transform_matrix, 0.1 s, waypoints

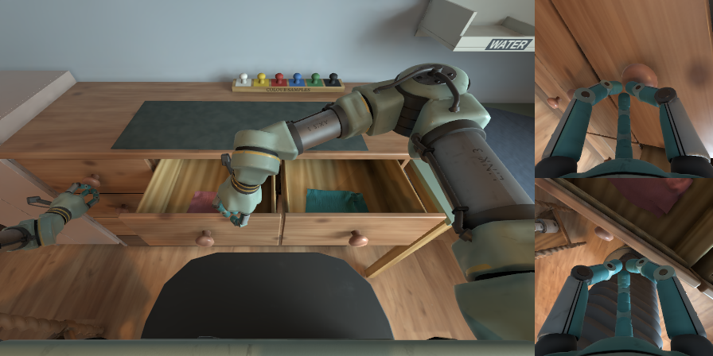R 365 92 883, 6 30 -95, 0 -95 -30, 7, tips 0 -11 146, 10 6 146, -10 5 146. L 553 668 722, 89 19 -41, 41 5 91, 7, tips 0 11 147, 10 -5 147, -10 -5 147. Base. Head 0 50. Camera 100 3 1350, 64 0 -77, 0 -100 0
right matrix: 0.998 -0.001 0.062 0.365 -0.019 -0.953 0.304 0.092 0.059 -0.304 -0.951 0.883; gripper: 0.007; thumb: 0.000 -0.011 0.146; index: 0.010 0.006 0.146; middle: -0.010 0.005 0.146
left matrix: -0.192 0.409 0.892 0.553 0.981 0.050 0.189 0.668 0.033 0.911 -0.411 0.722; gripper: 0.007; thumb: 0.000 0.011 0.147; index: 0.010 -0.005 0.147; middle: -0.010 -0.005 0.147
base: 0.000 0.000 0.000
head: 0.000 0.880

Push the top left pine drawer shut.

right matrix: 0.996 -0.079 0.040 0.365 -0.088 -0.928 0.361 0.056 0.009 -0.364 -0.932 0.883; thumb: 0.000 -0.011 0.147; index: 0.010 0.006 0.147; middle: -0.010 0.006 0.147
left matrix: -0.192 0.406 0.894 0.526 0.981 0.049 0.189 0.658 0.033 0.913 -0.407 0.724; gripper: 0.016; thumb: 0.000 0.025 0.151; index: 0.010 -0.006 0.147; middle: -0.011 -0.006 0.147
base: 0.000 -0.001 0.000
head: 0.008 0.879
